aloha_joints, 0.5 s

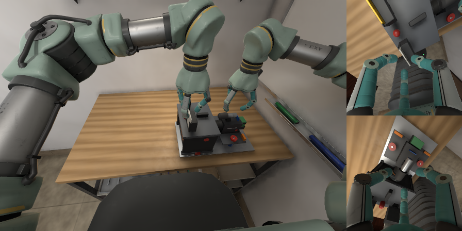R joints 106 53 -93 105 -119 120 11, 471 -293 997, 0 0 -100, -100 0 0, 59, tips 0 -38 147, 32 19 146, -33 19 146. L joints 108 -1 -84 89 -112 118 -38, 412 -96 1045, 0 0 -100, 0 -100 0, 35, tips 0 26 147, 23 -12 147, -23 -12 147. Torso joints 303. Base. Head -6 46. Camera 106 -10 1339, 69 -7 -72, -10 -100 0
[1.891, -0.011, -1.461, 1.552, -1.950, 2.063, -0.668, 0.25, 0.000, 0.026, 0.147, 0.023, -0.012, 0.147, -0.023, -0.012, 0.147, 1.854, 0.927, -1.618, 1.826, -2.077, 2.097, 0.189, 0.42, 0.000, -0.038, 0.147, 0.032, 0.019, 0.146, -0.033, 0.019, 0.146, 0.303, 0.000, 0.000, 0.000, -0.100, 0.798]

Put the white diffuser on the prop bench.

[1.849, -0.015, -1.484, 1.577, -1.974, 2.033, -0.626, 0.25, 0.000, 0.026, 0.146, 0.023, -0.013, 0.147, -0.023, -0.013, 0.147, 1.854, 0.927, -1.618, 1.826, -2.077, 2.097, 0.189, 0.42, 0.000, -0.038, 0.146, 0.033, 0.019, 0.146, -0.033, 0.019, 0.146, 0.303, 0.000, 0.000, 0.000, -0.099, 0.798]
